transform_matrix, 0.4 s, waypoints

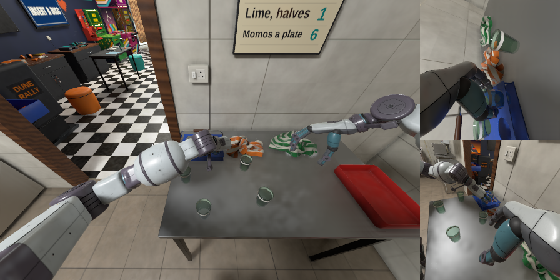R 542 -392 1078, -28 27 -92, 71 71 -1, 83, tips 21 6 154, 30 110 155, 6 110 154. L 704 -37 941, 57 24 -79, -39 92 0, 49, tips 21 -22 153, 30 -90 155, 6 -93 155. Base. Head 0 43. Camera 167 0 1501, 73 0 -68, 0 -100 0
right matrix: -0.649 0.707 -0.282 0.542 0.653 0.707 0.271 -0.392 0.391 -0.008 -0.920 1.078; gripper: 0.083; thumb: 0.021 0.006 0.154; index: 0.030 0.110 0.155; middle: 0.006 0.110 0.154
left matrix: -0.725 -0.390 0.568 0.704 -0.310 0.921 0.237 -0.037 -0.616 -0.004 -0.788 0.941; gripper: 0.049; thumb: 0.021 -0.022 0.153; index: 0.030 -0.090 0.155; middle: 0.006 -0.093 0.155
base: 0.000 0.000 0.000
head: 0.000 0.750

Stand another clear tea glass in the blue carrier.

right matrix: -0.589 0.723 -0.360 0.503 0.620 0.691 0.373 -0.323 0.518 -0.003 -0.855 1.032; middle: 0.006 0.110 0.155
left matrix: -0.723 -0.389 0.571 0.705 -0.309 0.921 0.236 -0.037 -0.618 -0.006 -0.786 0.930; gripper: 0.051; thumb: 0.021 -0.021 0.153; index: 0.030 -0.091 0.155; middle: 0.006 -0.094 0.155
